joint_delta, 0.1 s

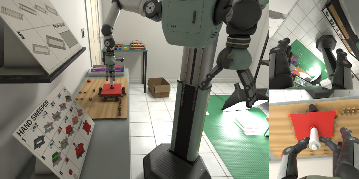R joints 18 103 -56 128 -51 -12 69, 268 -463 967, 1 1 -100, 69 72 2, 22, tips 0 -20 144, 23 78 145, 0 20 146, -23 80 145. L joints -31 133 20 119 -56 23 -125, 455 359 1158, 0 0 -100, 0 -100 0, 126, tips 0 76 145, 23 -74 147, 0 -74 147, -23 -74 147. Torso joints 885. Base. Camera 1032 502 1400, -66 -63 -41, -69 72 0

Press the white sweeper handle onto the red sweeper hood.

R499489507493485495502485t500515494i500500500m500478491r500500500 B500500500
